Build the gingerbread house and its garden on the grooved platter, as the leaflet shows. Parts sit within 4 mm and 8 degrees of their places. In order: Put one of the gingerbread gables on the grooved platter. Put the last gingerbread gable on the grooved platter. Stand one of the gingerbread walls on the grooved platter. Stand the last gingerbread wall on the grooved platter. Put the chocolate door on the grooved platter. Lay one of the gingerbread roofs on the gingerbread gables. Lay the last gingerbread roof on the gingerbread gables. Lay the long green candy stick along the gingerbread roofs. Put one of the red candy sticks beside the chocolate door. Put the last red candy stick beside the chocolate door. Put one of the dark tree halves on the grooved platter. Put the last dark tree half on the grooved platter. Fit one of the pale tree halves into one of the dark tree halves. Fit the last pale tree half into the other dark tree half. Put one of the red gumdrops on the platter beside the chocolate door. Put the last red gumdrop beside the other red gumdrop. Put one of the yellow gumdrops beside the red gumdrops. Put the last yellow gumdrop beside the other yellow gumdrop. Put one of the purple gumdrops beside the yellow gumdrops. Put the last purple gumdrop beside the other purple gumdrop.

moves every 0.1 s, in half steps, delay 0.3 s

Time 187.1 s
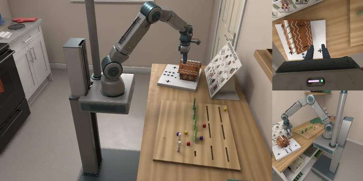C533 R580699638511599500468504405026e518597593

R481510398497498494500
R483510397496496493500
R484508395497496491500e465480459
R486508397499496493500
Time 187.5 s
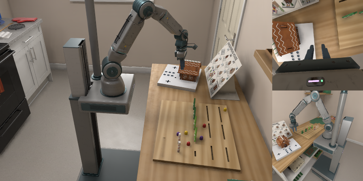C533 R574700619517599499470504405026e508588584

R486508397497496494500
R487508398496496493500
R487508398497496491500
R488508397497496491500
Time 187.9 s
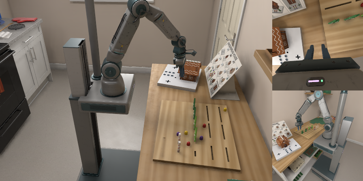C533 R571702597522598498473504404026e501584576

R488506397499496493500
R486504397499496493500
R481502398497498491500
R481502401497496491500
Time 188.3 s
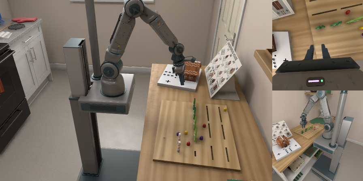C533 R569704576528596497477504403026e495582570

R484504401496496493500
R486508397497496494500
R487508392499496493500
R487504392497496491500
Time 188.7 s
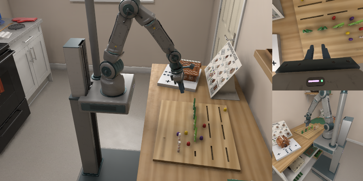C533 R566704555533594497480504402026e491581563

R488504394497496491500
R488506397497496491500
R484510395497498491500
R478514395497498491500
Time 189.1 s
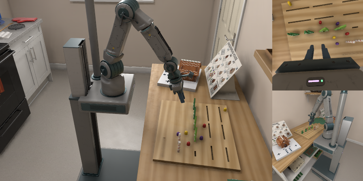C533 R563706533538592497483503402026e488582552

R480520405499498493500
R484528415499498493500
R485534431497498494500
R486536443497498494500
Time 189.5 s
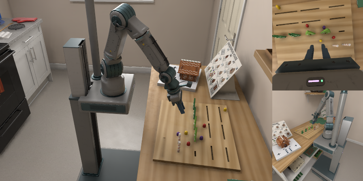C533 R560708511543590496485503401026e483586537

R486534455499500496500
R491532462499500496500
R493528467
R493524476500500497500
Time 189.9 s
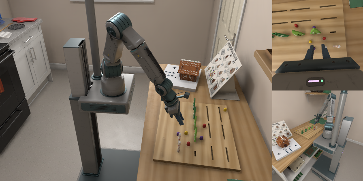C533 R557715497547588496487503401026e479592523

R495516483
R497510489
R500504494
hold
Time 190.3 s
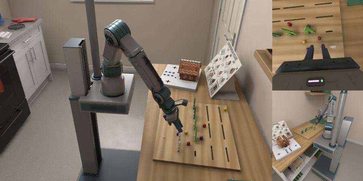C533 R556721491549587496487503401026e478598515

hold
hold
R501504501500500503500
R501510501500500506500
R500520500501500510500
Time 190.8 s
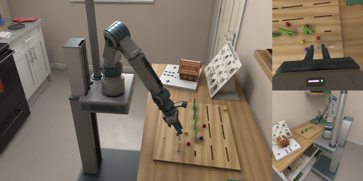C533 R556721490549587496487503401026e477599513

R500528500503502514500
R500536500503502511500
R500538500500500508500
R499534499500500506500
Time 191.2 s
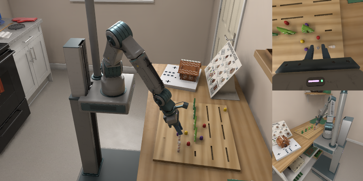C533 R556723490546589496487503401026e481599514

R500526500
R499518501
R499512501
hold
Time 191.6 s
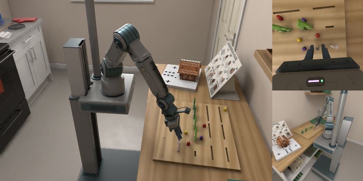C533 R556731490540592497486503401026e488602513

hold
hold
R500500497500500500496
hold
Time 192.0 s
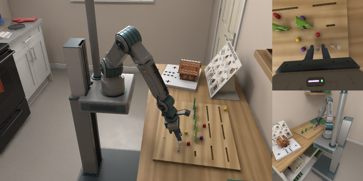C533 R556734490539592497486503401026e490604512

R500500497500500500496
hold
R500500500500500500496
hold
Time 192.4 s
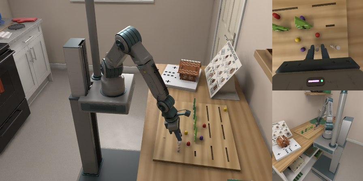C533 R556734490539592497486503401018e490604512

R500500500500500500496
hold
R500500500500500500497
hold
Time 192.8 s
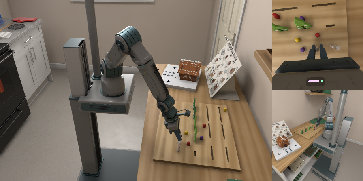C533 R556734490539592497486503401012e490604512

hold
R500494500
R500488500500500500497
R500478500
R500470500
R501462501
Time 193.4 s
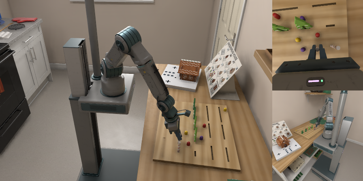C533 R556734490539592497486503401011e490604512

R501456507
R501452518
R498452533e477468534
R499448548
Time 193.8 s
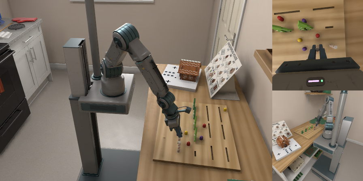C533 R556728490539592497486503401011e487601515

R502446559
R505448571
R505454576
R502462579
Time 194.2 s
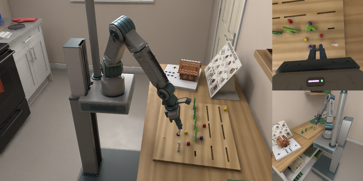C533 R556718496540592497486503401011e482594522

R502472582500502500500
R505484585
R505492588500504500500
R502500591
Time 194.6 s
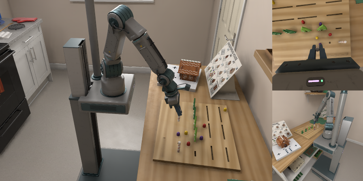C533 R556708511540592497486503401011e480586536

R499502596501504499500
R500504598
R502502593500502500500
R503500589501502501500
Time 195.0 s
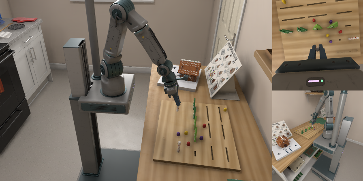C533 R557706529540592495483502401011e482581550

R505498588501504501500
R502500585
R501502583500502500500
R501504586500502500500
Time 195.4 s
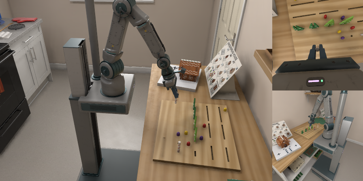C533 R557706549540592495481503402011e484579563

R503504589500504500500
R505504593
R506504595500504500500
R505504593
